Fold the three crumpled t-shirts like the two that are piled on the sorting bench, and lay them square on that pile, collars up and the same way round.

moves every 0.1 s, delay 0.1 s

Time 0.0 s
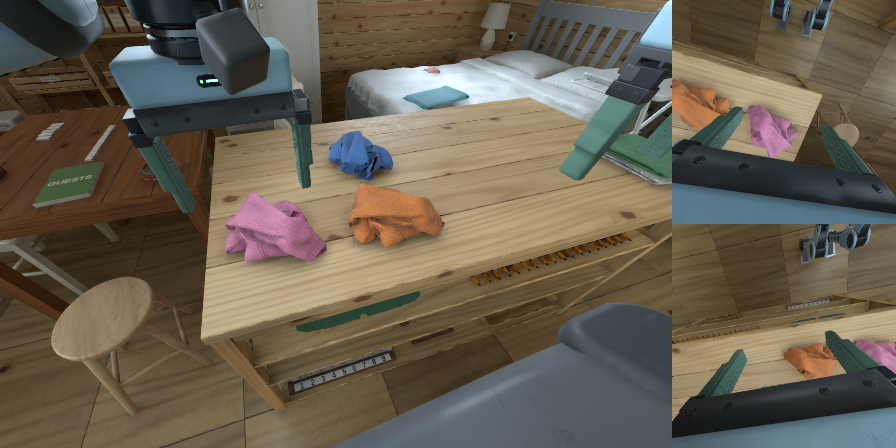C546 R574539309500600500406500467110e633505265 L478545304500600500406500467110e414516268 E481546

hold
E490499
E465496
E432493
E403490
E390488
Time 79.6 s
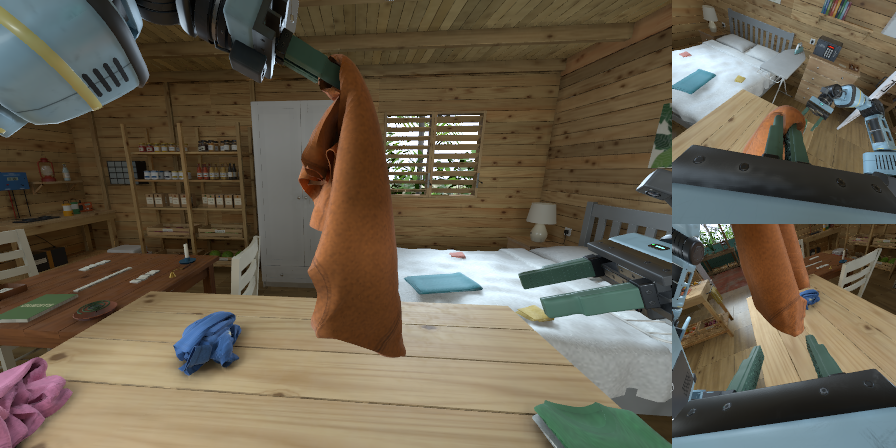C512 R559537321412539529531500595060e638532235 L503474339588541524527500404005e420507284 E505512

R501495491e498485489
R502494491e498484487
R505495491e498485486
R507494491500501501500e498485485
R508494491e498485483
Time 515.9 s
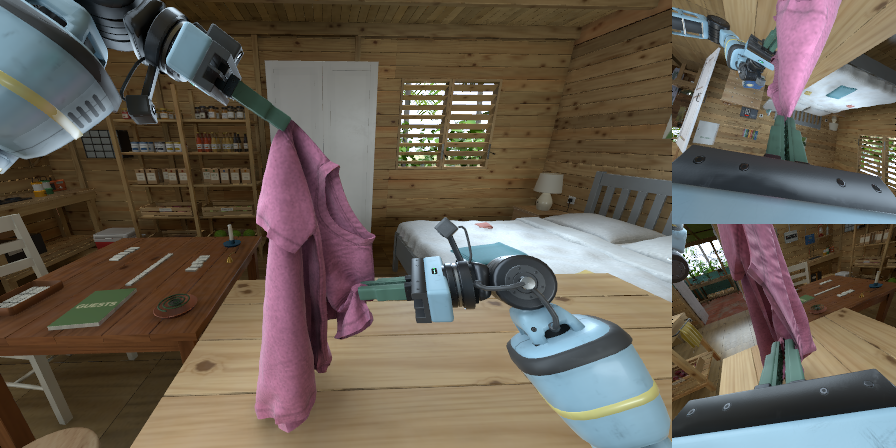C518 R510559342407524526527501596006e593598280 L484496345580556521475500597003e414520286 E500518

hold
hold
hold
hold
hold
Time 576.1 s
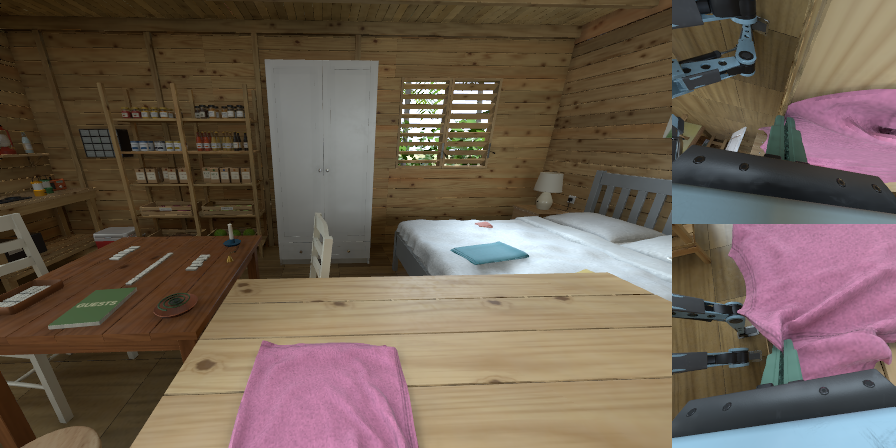C519 R531623282447585503496494600003e634565259 L467622274556583498496505600003e364567250 E500520

E500603
E500617
E500611
E500589
E500554
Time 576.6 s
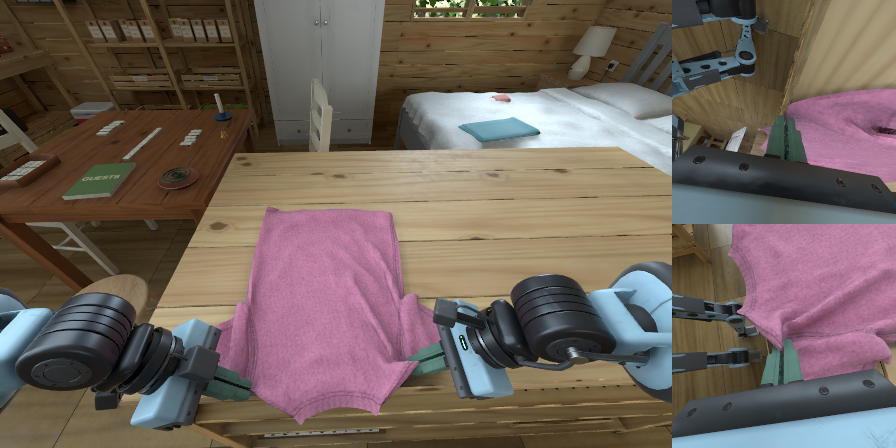C550 R531611286447585503496494600003e634554262 L467611277556583498497505600003e364556254 E500550

hold
hold
hold
hold
hold
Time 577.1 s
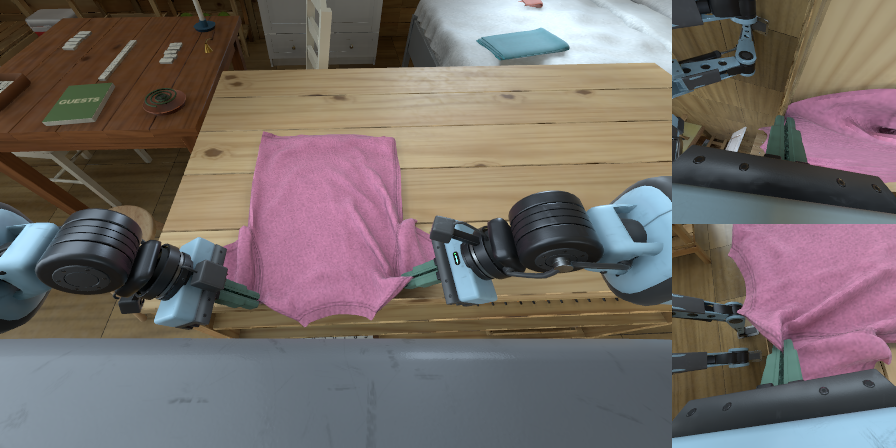C558 R531609288447585503496494600003e634551264 L467609279556583498497505600003e364554256 E500558

hold
R502500500 L499500501
R504501500 L499501501499500499500
R505501499 L499501501
R506502499 L498501501499499499500
R506502500 L498501501
R505501500 L499501501499500500500
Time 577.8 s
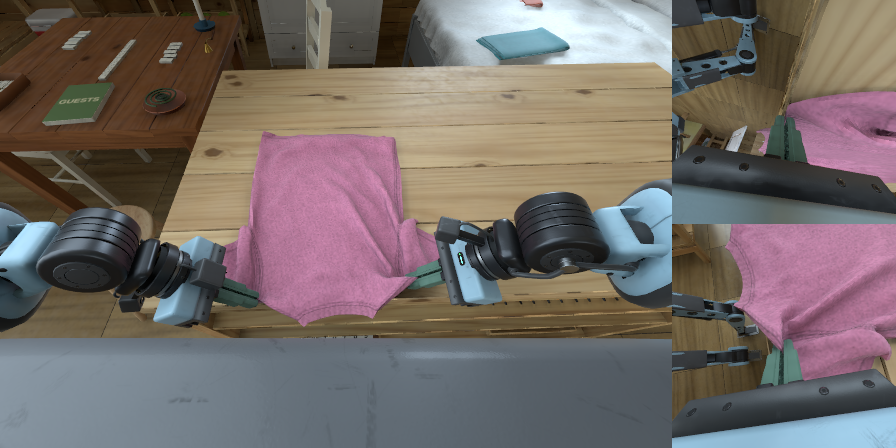C558 R534610287447585504496494600003e635551261 L466609280557582497496507600003e363554255 E500558

hold
hold
hold
R500500500500500500523 L500500500500500500524
hold
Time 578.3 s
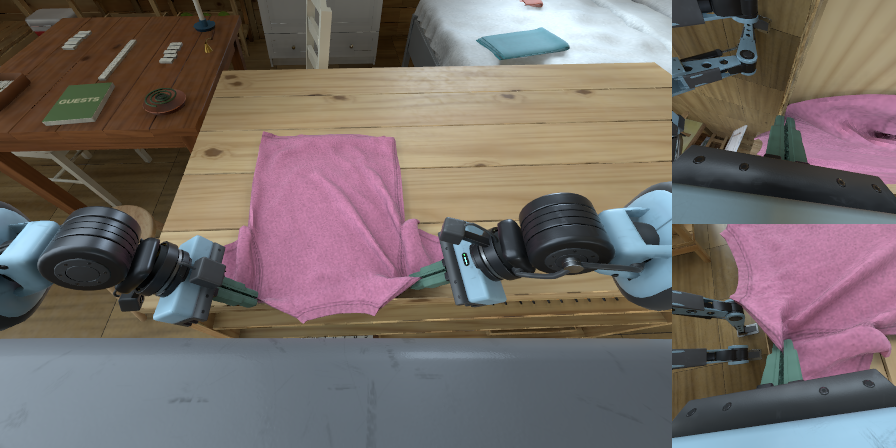C558 R535610287447585504496494600004e636551260 L466609280557582496496507600005e363554255 E500558

hold
hold
hold
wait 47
R502496500497500500508 L497496500498500500505
R504490500494500500513 L494490501495500500512
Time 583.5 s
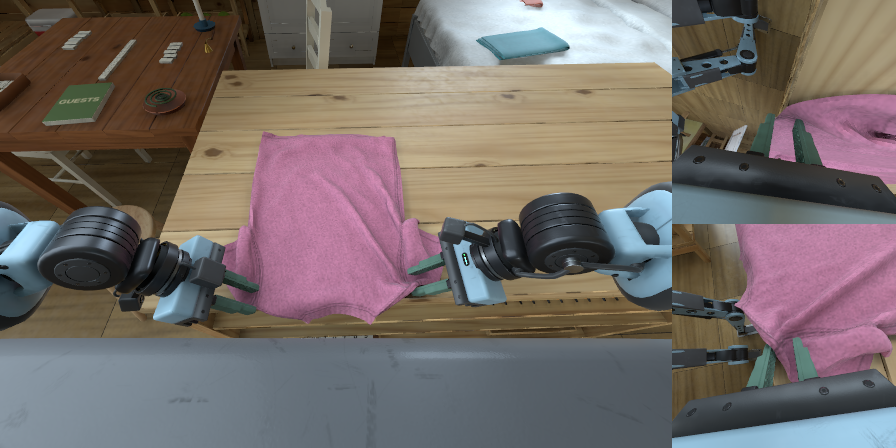C558 R535609287447585502496495600028e636550260 L466609280557582495496508600029e363553255 E500558

R507482501493500500500e502488499 L492484502494500500500
R509477502494500499500 L491479502496500501503e497487497
R511475504496500499500 L488476505499500502500
R513474506499500499504 L486474508501501503500
R513476507501500499500 L485475512503501503500
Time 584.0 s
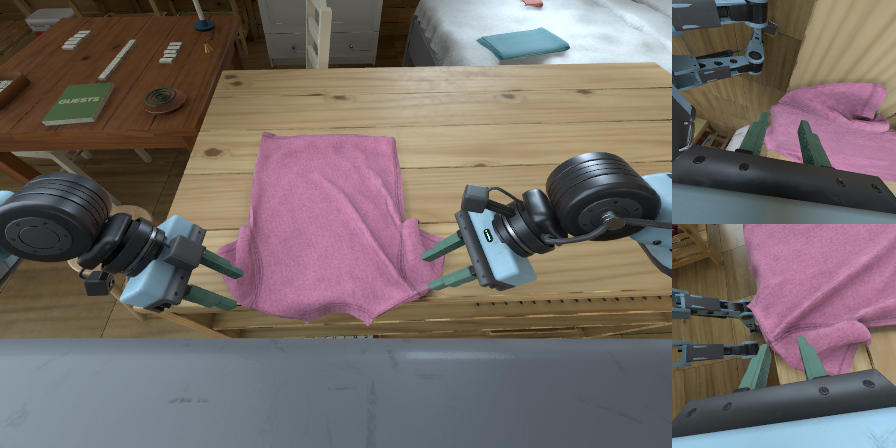C558 R540597289448585495497504600043e638544258 L460597282555583491496513599042e361547252 E500558

R512477510502500499500 L486477515505500503500
R511480512502500499500 L487480516505500503500
R510483512502500498500 L489482517504500503503
R508487510 L492486515503500502500
R506491507501500499504 L495491512502500502500
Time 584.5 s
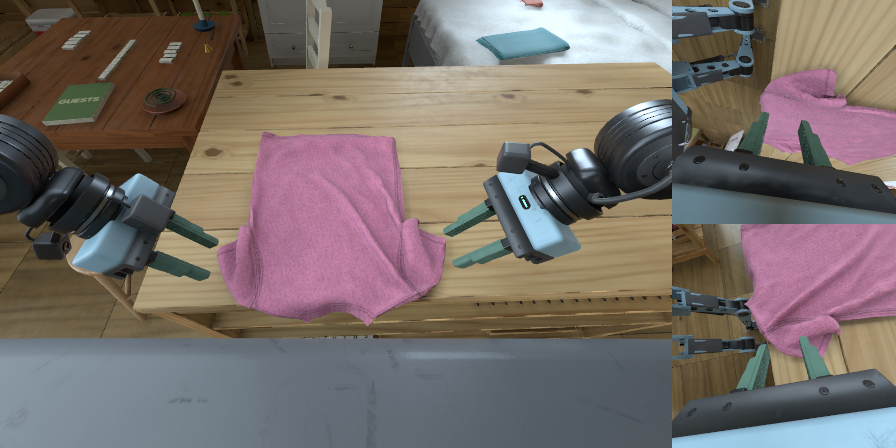C558 R546587294450587498497500600043e639540255 L454587290551586498496505600045e360543251 E500558

R504496504 L497495507502500501500
hold
R500500500500500500497
hold
hold
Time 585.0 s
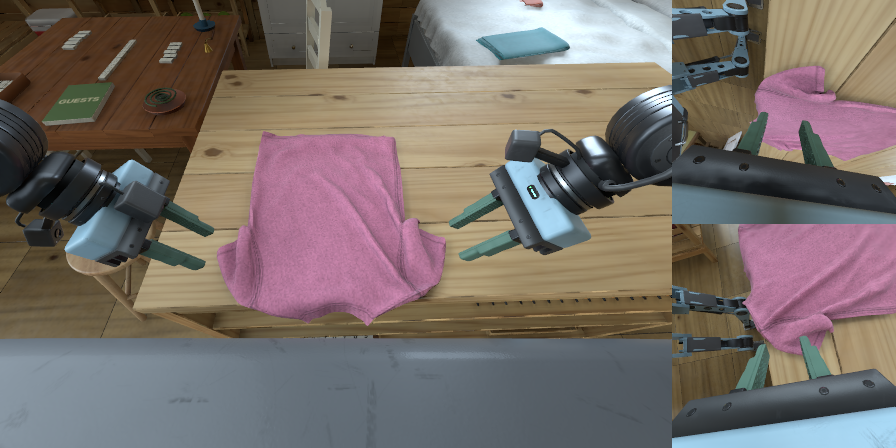C558 R547586295450587499497500600044e639540255 L453585292550586499496503600045e360543251 E500558

hold
R497499502500501500500 L499500507500497500500
R493498504500503500500 L497500516500494501500
R488497506500506499500 L494500525500490501500
R483497507500507499504 L492500532500487501504
R479496508500508499500 L492501537500484501500e504497509
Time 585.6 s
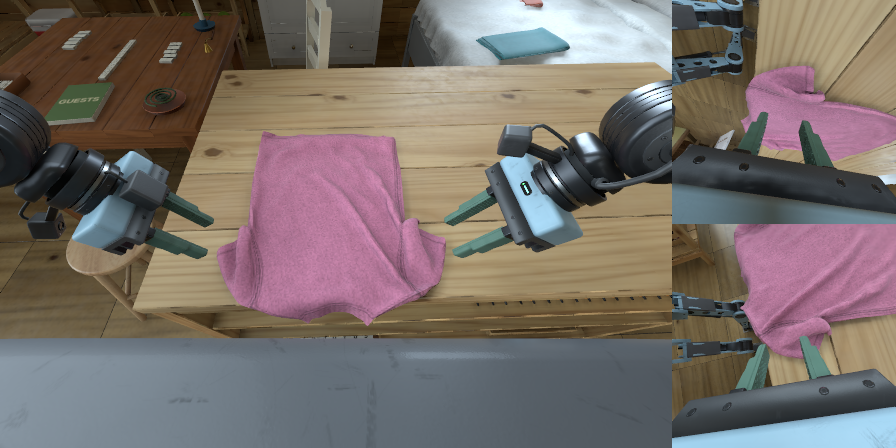C558 R543585297451587502503500600044e637539260 L451585300549587505485503599045e361543254 E500558

R476497509500509499500 L493501540501482501500
R473498509500510499497 L494501540501482501500
R470499508499510499500 L493502538501482501500
R468497507500510499500e476492530 L494499537501482501500
R467497506500510499500 L495498536501482501500e509497516
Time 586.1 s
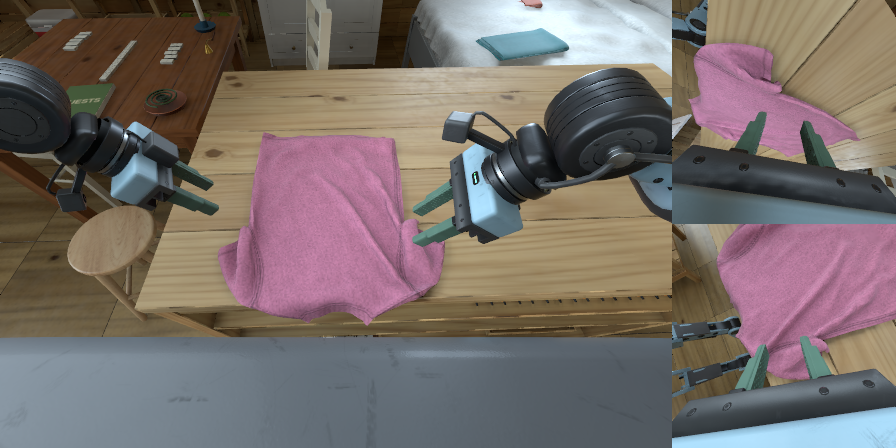C558 R529584302454588509520501598045e626537275 L447587321544588520454502589049e365544261 E500558

R467498504500510499500 L496499535501482501500
R469497504500509499500 L496498534501483501500
R480502501e481509517 L498503520500489501500
Re493519507 L499500508
Re499523502
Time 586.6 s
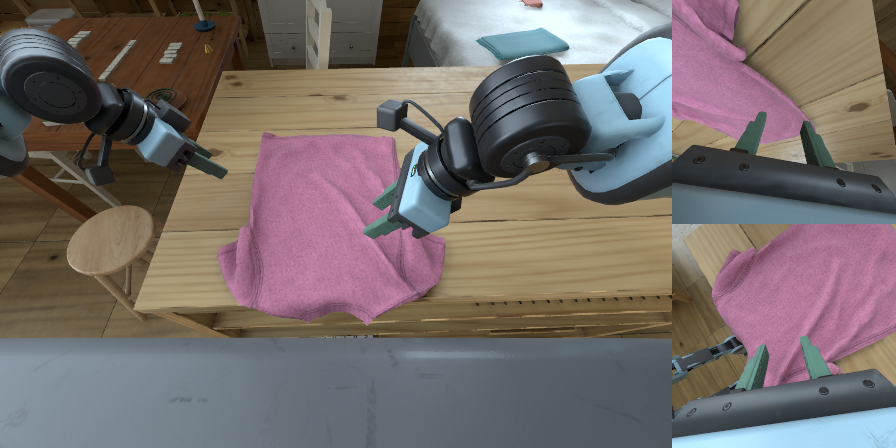C558 R515584304457589515533500594045e615538285 L446587336535588531432501574049e369543267 E500558

Re500522501
R499499500501501500504e498521501
R487500500500504500500 L499500511500495500500
R471501499499509499500 L498501526500487501500
R459503499498513499497 L499504533500483501500
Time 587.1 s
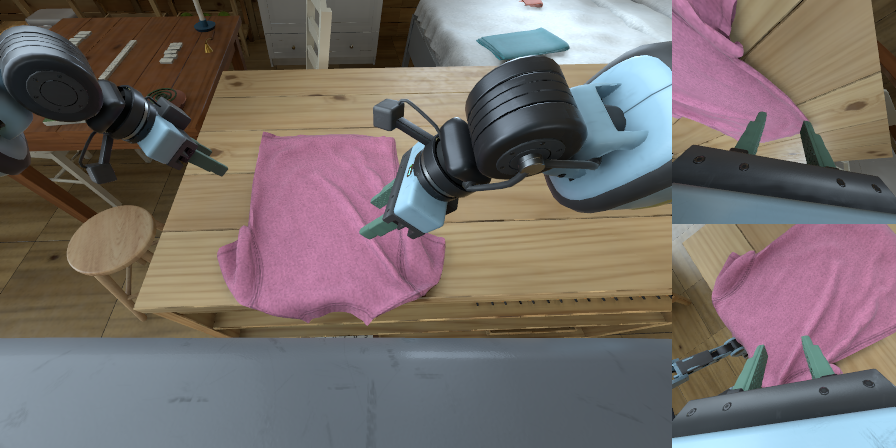C558 R511583304458589516537500593049e608545290 L445586339533588533428500570049e371543270 E500558

R453504498498516498500 L501504534500482500500e517498521
R452505499498517498500 L504505531500483500500
R452505500498516499500 L505506530501484500500
R452507500498516499500 L506508529501485500500
R451509498498516499500 L506509528500485500500
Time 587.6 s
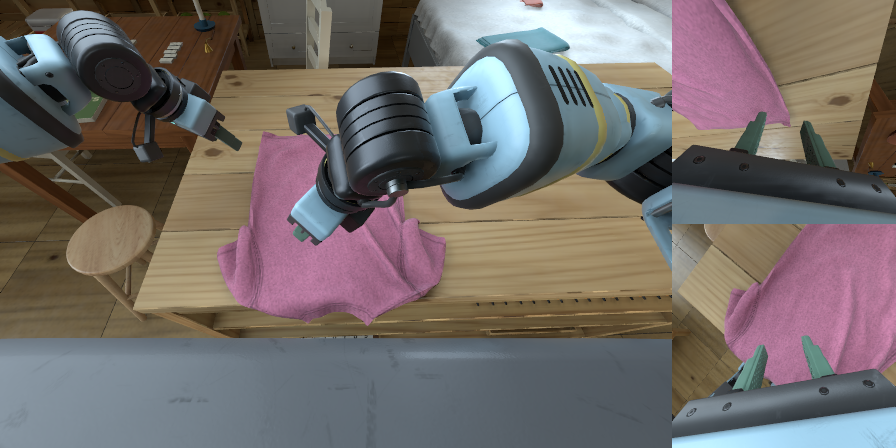C558 R486585303466591524562503578049e577545302 L447589357521588542410500544049e381543281 E500558

R451512496498515499500 L506508528500485500500
R451515495498515499500 L506508528500484500500
R453516496499515499500 L506510528501484500500e526501519
R455514497499515499500 L507513529501484500500
R461517497499511499500 L506517527501485500500
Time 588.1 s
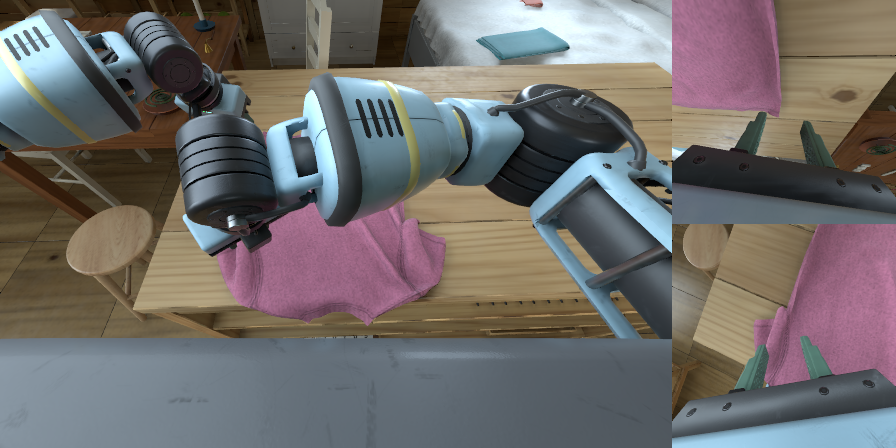C558 R460593301476593529582503557046e545547300 L450594372508588546401500517049e395544291 E500558

R467522497 L505522524500487501500
R475522498 L503522519500490501500
R483517499 L502517513500493500500
R491511499 L500510506501496500500
L500503502
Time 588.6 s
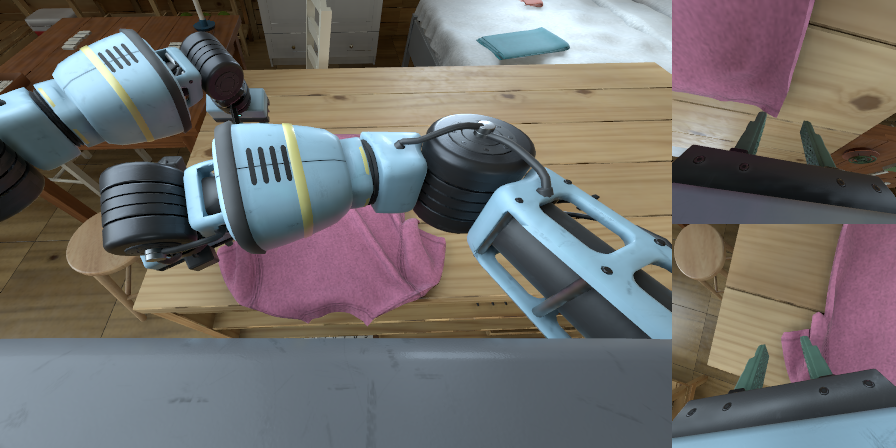C558 R446602300479593529586503551046e533552296 L452604382499589546400500497049e405549296 E500558

hold
L500500500500500500500
R500500500
R500505499e500499500 L500504499
R500512498 L501508498
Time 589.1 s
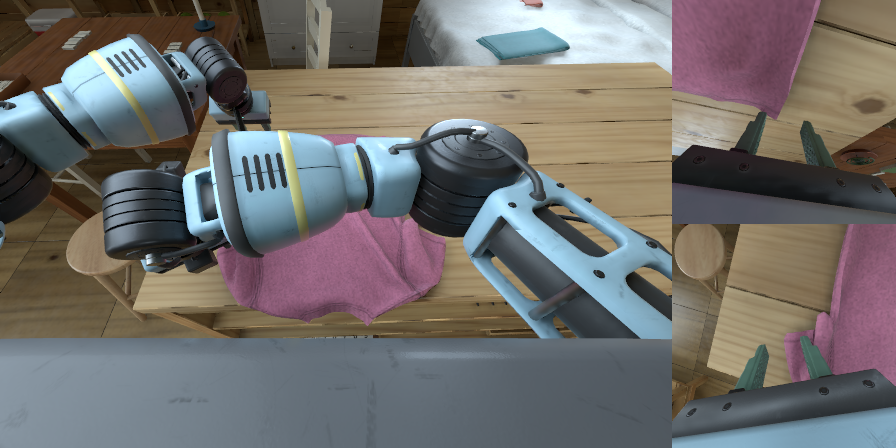C558 R445603300479593530586503551046e533552296 L452604382498588547400500496049e405549296 E500558

R499517498 L501512497
R498519498499500500500 L502515496
R498513498 L501511497
hold
L500500500
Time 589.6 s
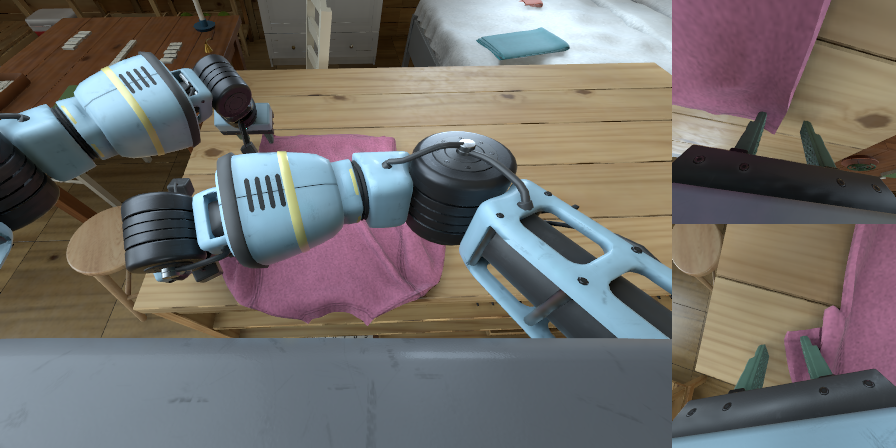C558 R445611299479593529586503551046e532555295 L453610381498588547400500496049e405552296 E500558

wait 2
R500501501 L500501501
R500502501 L500502501
R500502501 L500502501
R500502501500500500495 L500502501500500500494
R500503501 L501502501
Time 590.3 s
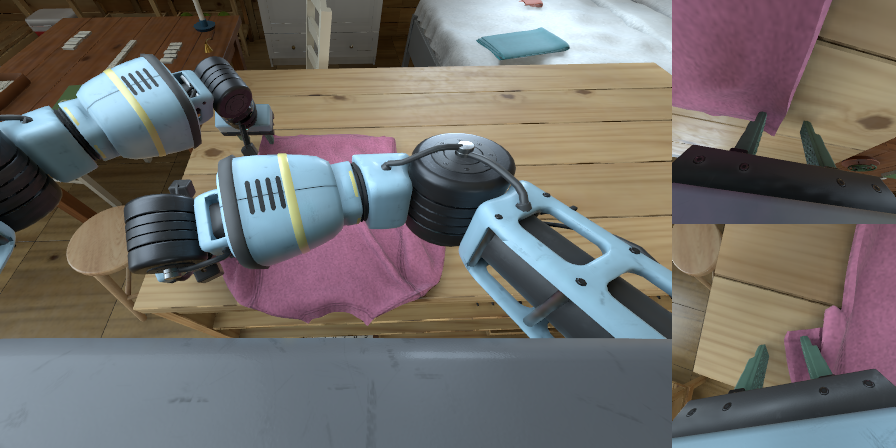C558 R445611299479593529586503551046e532556295 L453611381498588547400500496049e406553296 E500558

R501503501500500501492 L502501501500500500488
R502503502 L503500501
R502503502500500500494 L504500500500500500482
R503503502 L504500500
R503502501499500500495 L503500500500500500482
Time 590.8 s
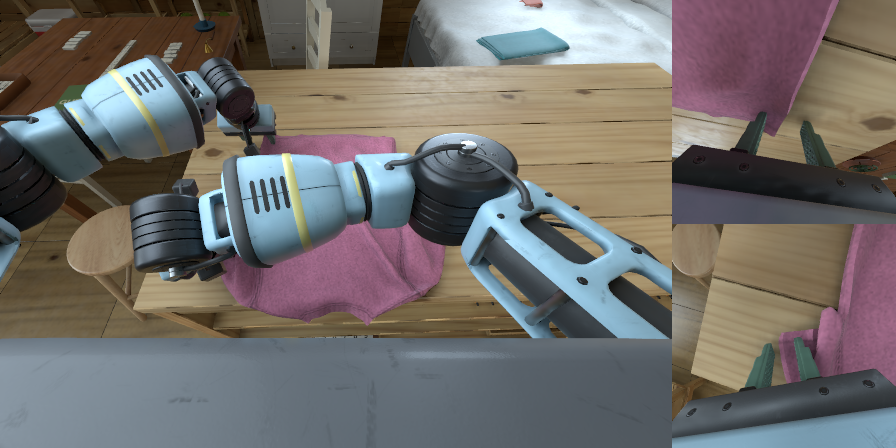C558 R445612300479593529586503551028e533556296 L454611382498588547400500496035e407553296 E500558

R503503502 L503500501
R502503502500500500490 L503501501500500500494
R503503502 L503502501
R503502501500500500497 L503503501500500500491
R503503502 L503503501500500500491
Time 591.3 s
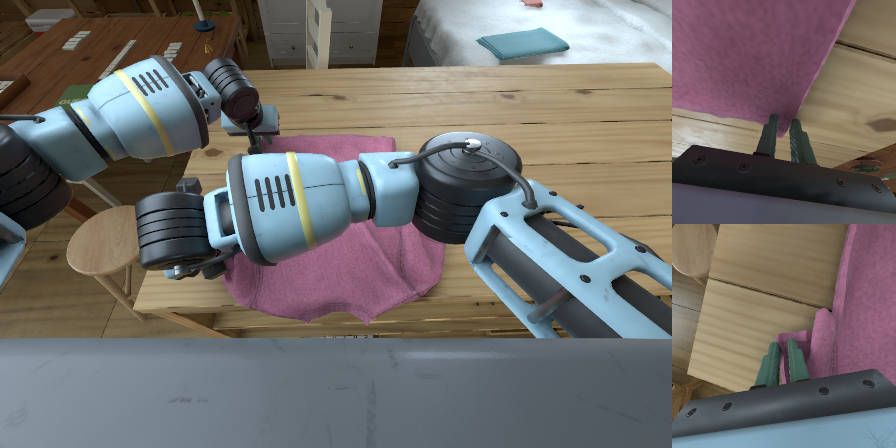C558 R447612301479593530586503551011e535556296 L456611382498588547400500496011e408553297 E500558

R503503502499500500497 L503503501500500500497
R503503502 L504503501
R503503502499500500495 L504503501
R503503502 L503503501
R503503502 L503504501
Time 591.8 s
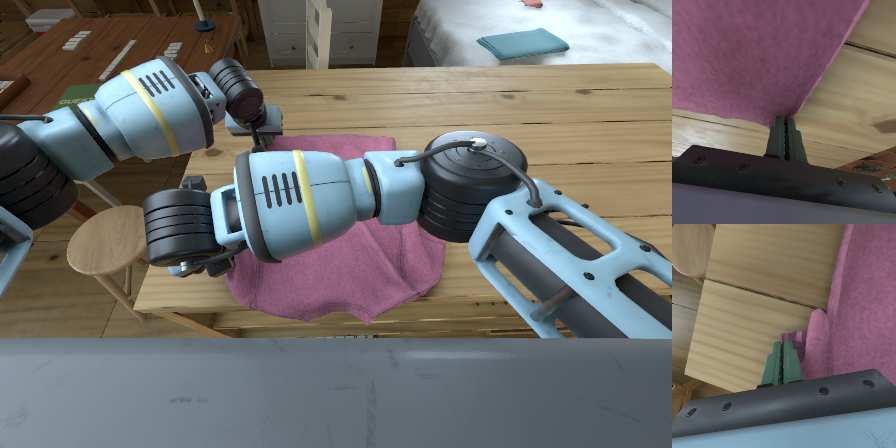C558 R448612302478593529586504551003e536556297 L457611382498588547400500496003e410553297 E500558

R503503502 L503503500
L502504500
hold
hold
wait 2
R502499501500501500500 L501501500
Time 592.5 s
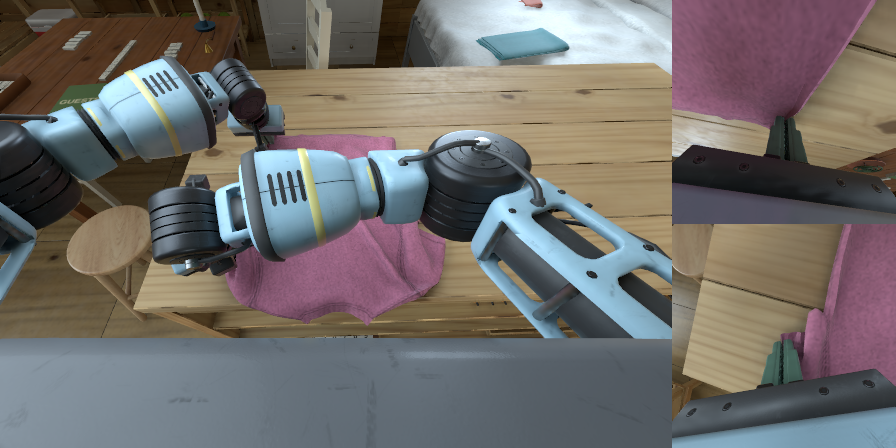C558 R449612302478593529586504551003e537556297 L458611383498588547400500496003e410553298 E500558

R503495501499502501500 L501498500
R505488501498502501500 L503494501
R507482500498502502500 L504490501500500499500
R511479500497503502500 L505487500
R515478500496505503500 L506486500
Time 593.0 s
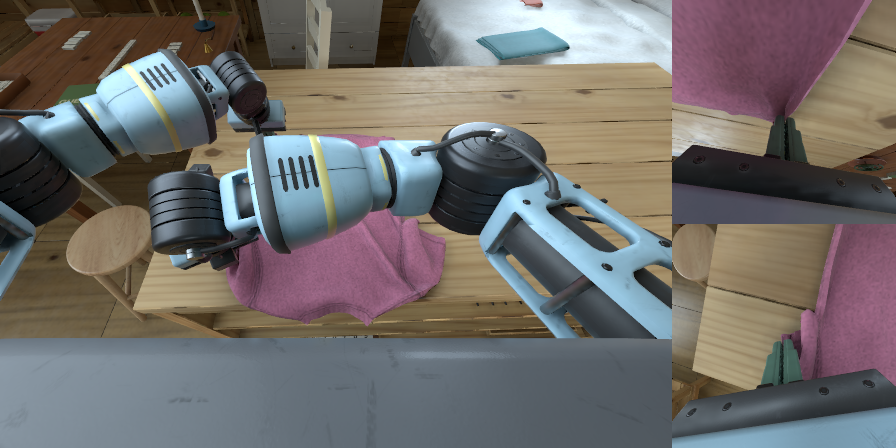C558 R452605302477594527588508548003e541554299 L460608382499588547400501496003e411552298 E500558

R517478500496506504500 L509486501500501499500
R519480500495507504500 L510487500
R521482501494507505500 L510488500
R522484501494507505500 L511490501501500499500
R523487501493508505500 L511493502
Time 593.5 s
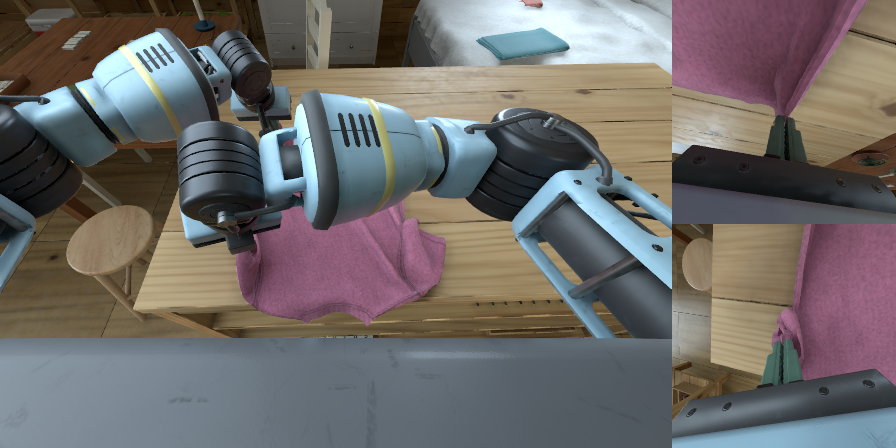C558 R463594302472594521592520535003e554552301 L465601383500588548400502497003e413549299 E500558

R525489500493508505500 L512494501500500499500
R526492500493508506500 L513495501500500499500
R527493500493509506500 L513495501500501498500
R527495501493509506500 L513497501
R528497501492509506500 L513499500501500499500
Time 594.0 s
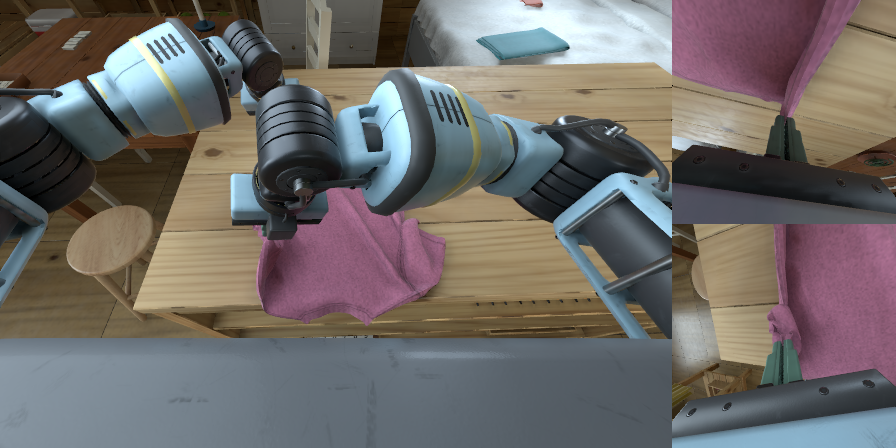C558 R477589303464592514593533517003e571556301 L472598383503588548400504498003e418549300 E500558

R528499501492509506500 L513501500501500499500
R527500501493509506500 L513502501e508498502
R526502501493509506500e535508490 L513502501500500499500
R526504501493509506500 L513502501501500499500
R526506502493508506500 L513504501501501498500
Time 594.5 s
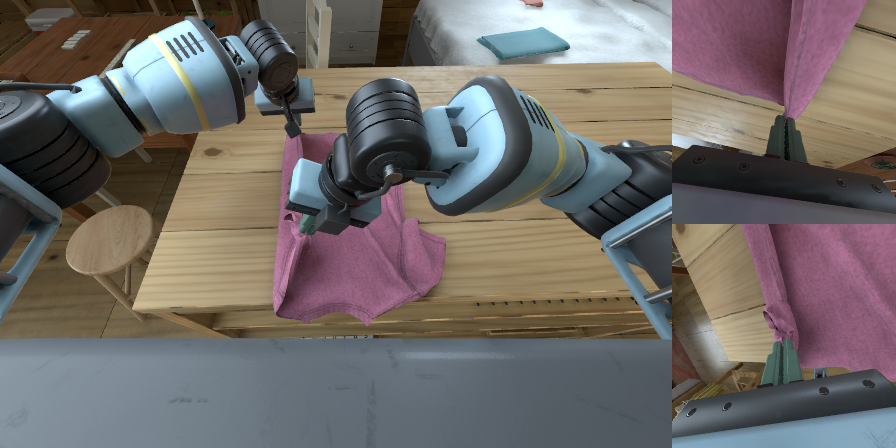C558 R491589303456589509589545496003e590561296 L479599384504587549400506498003e422548301 E500558

R526510501493508506500 L513507500
R524512501493508506500 L512507501500500499500
R522514500494508505500 L512508502
R521517500494507504500 L510510501500500499500
R519519500495506504500 L509512500
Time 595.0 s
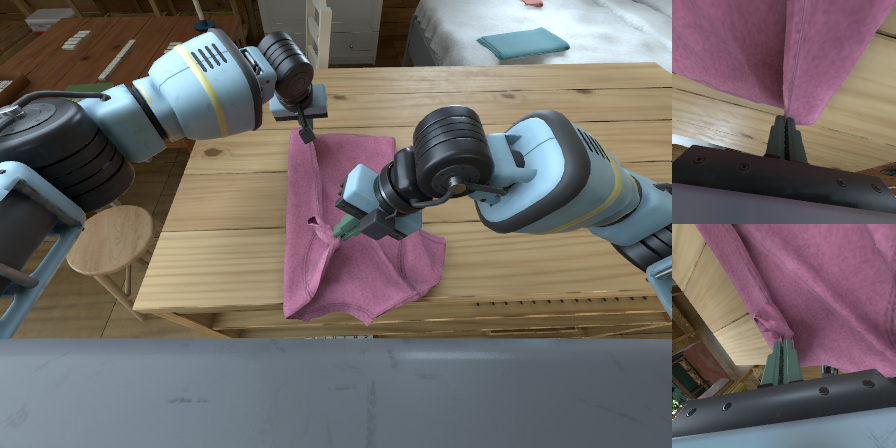C558 R504596303448585505583552478003e606568286 L485603384506587549400508499003e428551302 E500558

R515519500496504504500 L507512501501500499500
R510518500497503503500 L506511501
R506515500498503501500 L504508501
R504511499499502501500 L503506500
R502505500 L501503500
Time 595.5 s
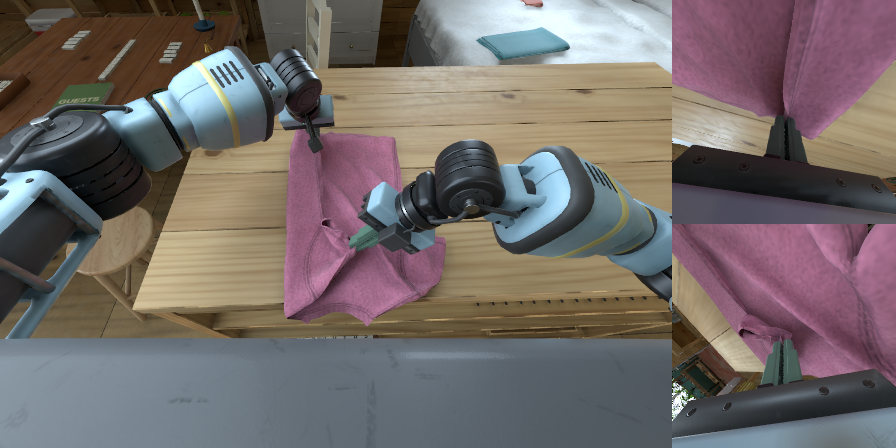C558 R509605303444583504579554470003e613573279 L488608384507586550400509499003e431554302 E500558

hold
hold
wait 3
R501500498500499500500
R503500496501497501500 L501500500
R504501494501495501500 L502500500
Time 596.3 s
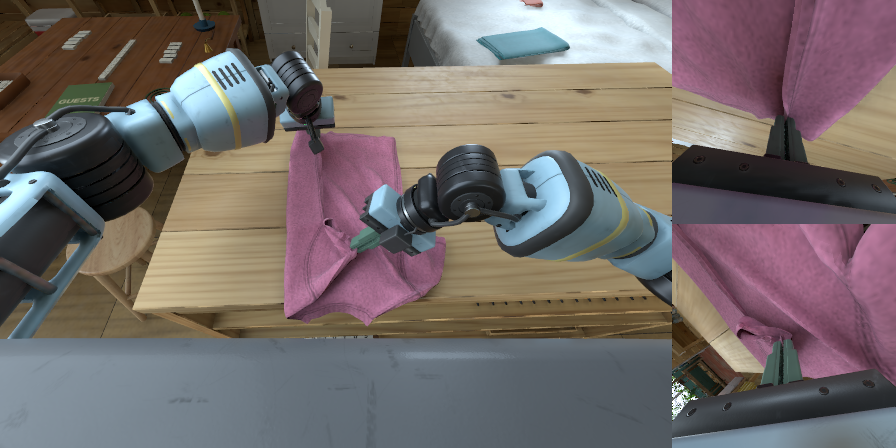C558 R510605303444583504579555471003e614573278 L488608384507586550400509499003e431554302 E500558

R505501492501494501500 L503501500
R506500492501493502500 L503501501
R506500493502493502500
R505500494501494501500 L502500500
R504500496501496501500 L502500500
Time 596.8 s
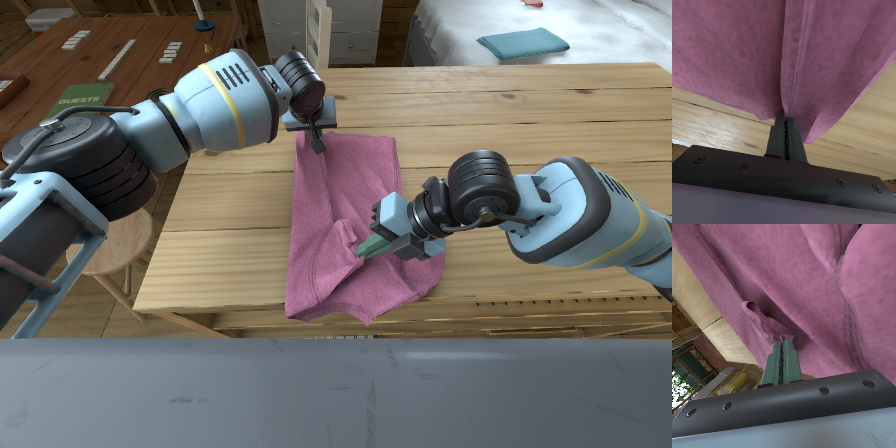C558 R513605299441581500580558482003e617573275 L489608385507586550400509499003e432554302 E500558

R502500498500497501500
hold
hold
hold
hold
hold
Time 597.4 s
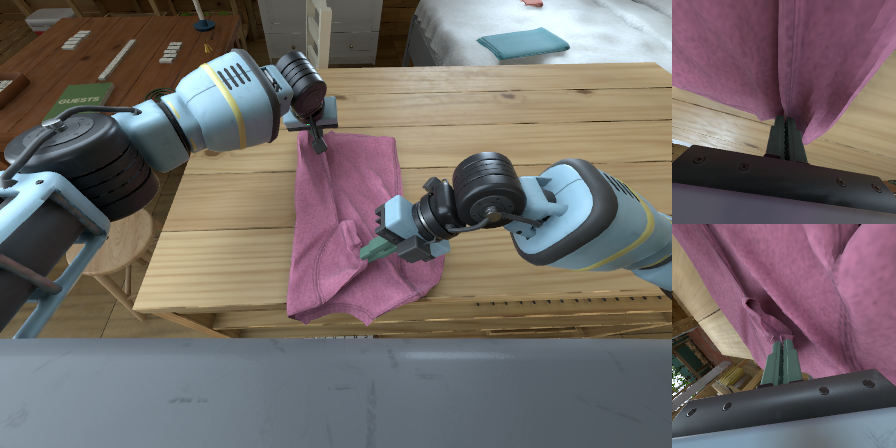C558 R513605298441581498580558485003e618573274 L490608385507586550400509499003e432554302 E500558

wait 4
R501499500500500500514 L501500500500501500507
R503498500500500500519 L502500500500501500517
R503498500 L503499500
R502498500 L503499500
hold
L500500500
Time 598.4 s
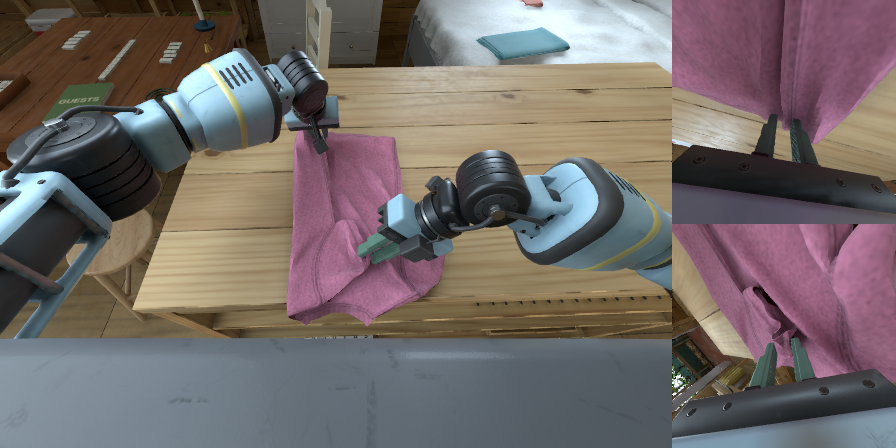C558 R514604298441581498580558485022e619572274 L491608385508587550400509500020e433554302 E500558

hold
hold
R507494500500500500506e506492498 L505497500500499500503
R514488500501500499511 L510494501500500500507
R523483504503500498500 L509489501500501500500
R529480509505500498504 L503486499499502500504
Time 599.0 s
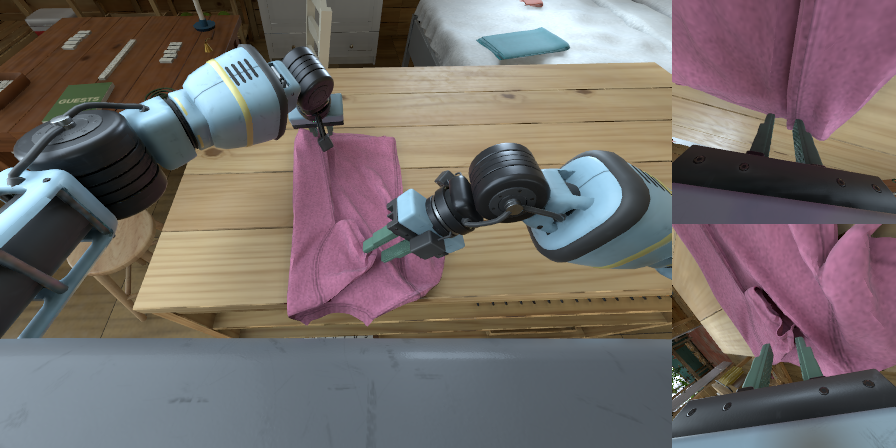C558 R520600299442582499581557486033e623568271 L494606385508587549400509500027e436553302 E500558

R530479517506499498500 L499484498499503500500
R528480523507499497504 L498484497498504500504
R525484530508499495500 L498483495498504500500e492488501
R522486537509499494500 L498482492498504500500
R517491541508499493500 L496483484498505502500
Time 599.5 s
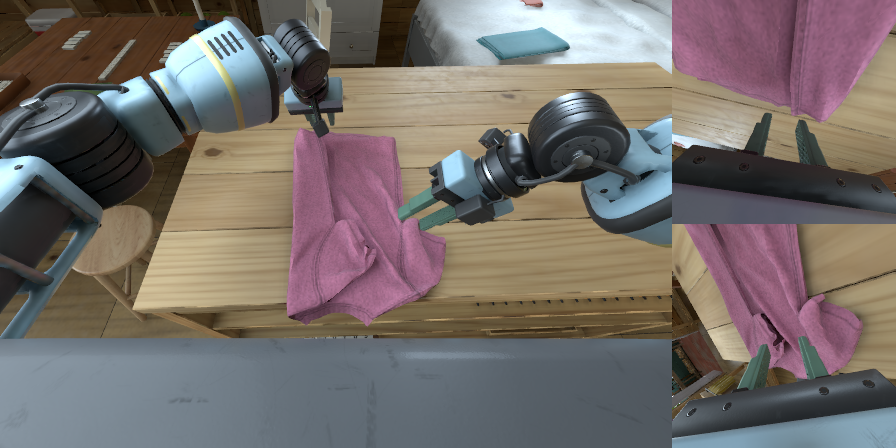C558 R535590313448585510585553495041e628560269 L493596382511588546401509506035e432547303 E500558

R512496543508500491503 L495485476498506502504
R509499543508500490500e486493519 L494487468499506502500
R507501541507500491500 L494490462499505502500
R507500539507500492500 L495492460498505503500
R507499536506500493500 L496492460498504502503e478492495
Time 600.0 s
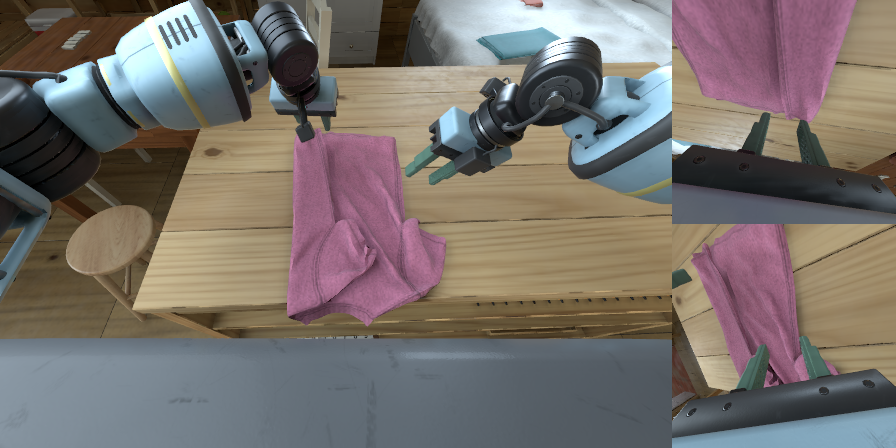C558 R540589335461590521592539502044e621557278 L490590365512589543401505516039e418545301 E500558

R506499535506500493500 L497493459498504502500
R505501534506500492503 L496493457498505502500
R504501533507500492500 L496494457498505502500
R504501532507501492500 L496494457498505502503
R502500532507501492500 L500496457498505502500e490494496
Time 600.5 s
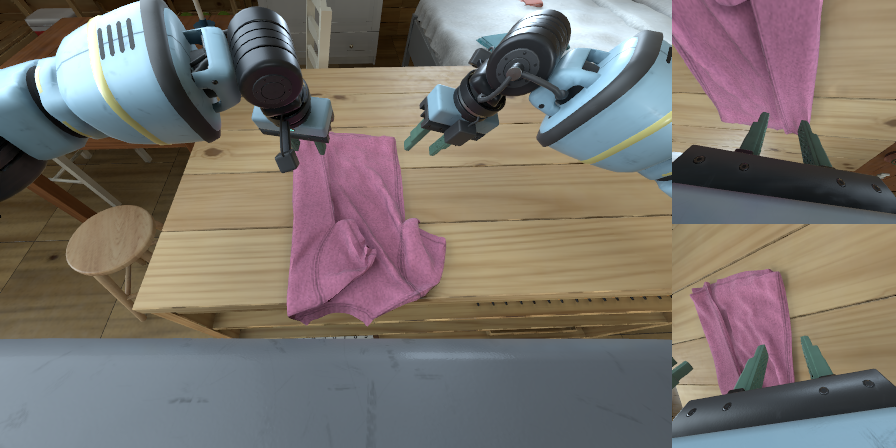C558 R543589353474591531597525506047e613555285 L488586342512591540403502525045e408542297 E500558

R500501529506501492500 L506498458498505502500
R498502524505501493500 L515501462499505502500
R497502519504501495504 L523502466499505502500
R497503514503501496500 L529503471499504501500
R497503510503501497500 L533503474499504501500e529498509
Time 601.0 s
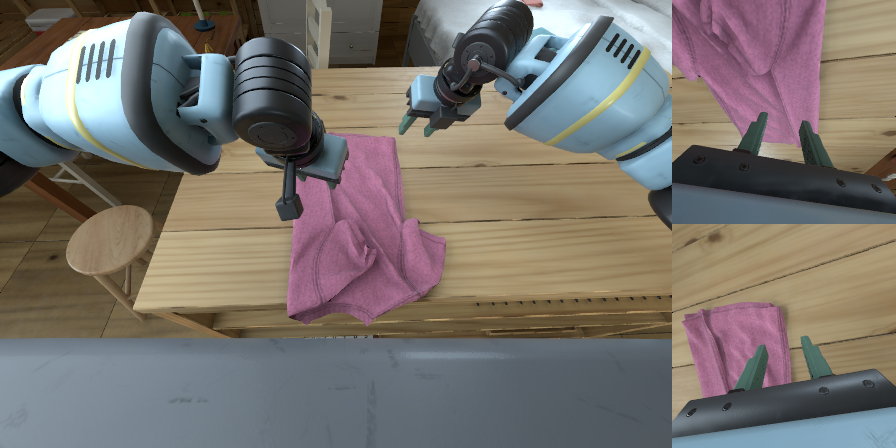C558 R542591365485591539599514506051e605554291 L497586323513592538406499533045e413541299 E500558

R497504509503501497497 L535504477499504501500
R497504509502501497500 L537504480499503501500
R497505508502501497500 L537505482499503500500
R496505508502501497500 L537505483500503500504
R496505508502501497500 L538506483500503501500e539500502
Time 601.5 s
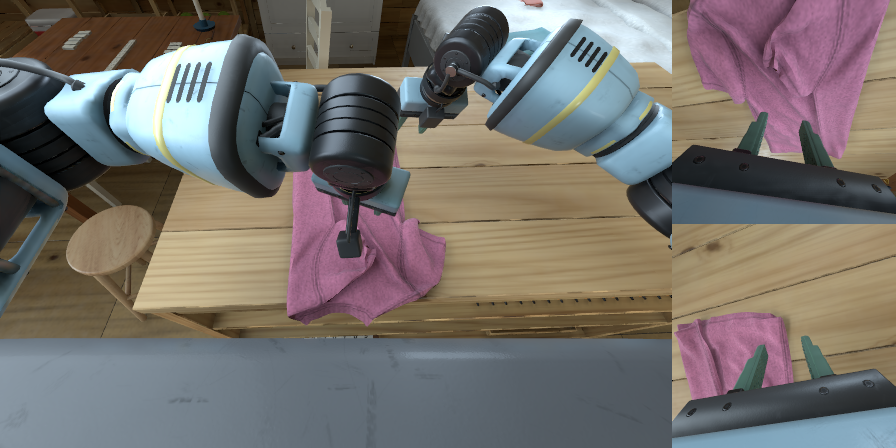C558 R540593370491590543600508504048e600554293 L516589312514592536408498539049e432542303 E500558

R496505508502500497500 L540507484500504501497
R497507508502500496500 L540507487500504500500
R498508509502501496500 L539509488500503500500
R499508511502501497500 L537509490500503500500
R500510512502501498500 L536511492499503500500e534503493
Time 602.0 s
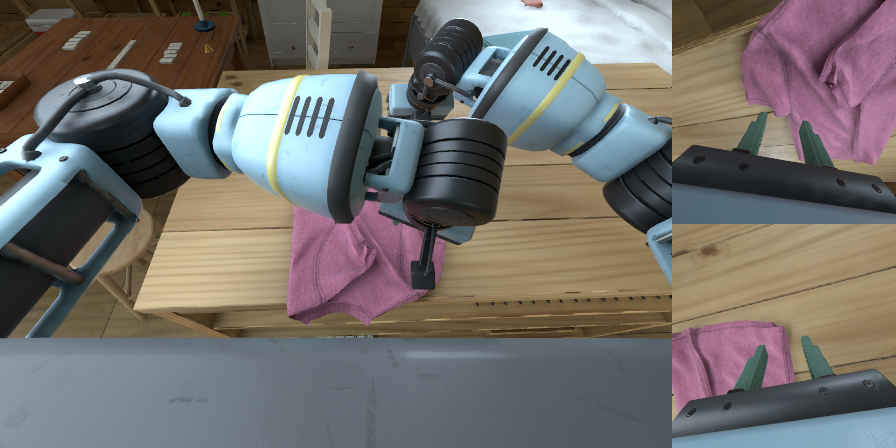C558 R539597375497589546600501504048e595555296 L537593305514593535410497545046e454544301 E500558

R499514512 L534517495
R498515511 L530522497
R498513509 L523521498
R499509507 L517515500
R500504504 L508508500
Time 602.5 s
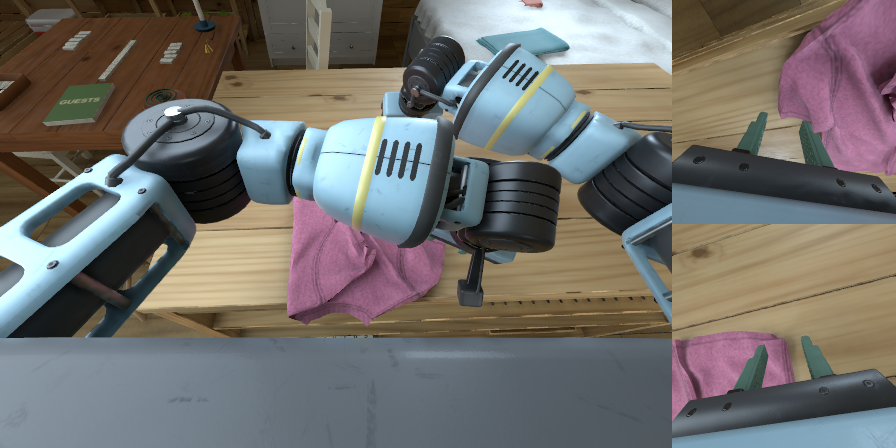C558 R538604380498588547600500503048e590557297 L552603304515593534411497546046e467549297 E500558

L502503500
R500500500 L500500500
hold
R500501500 L500501500
R501505498 L500506500
R501511496 L500512499
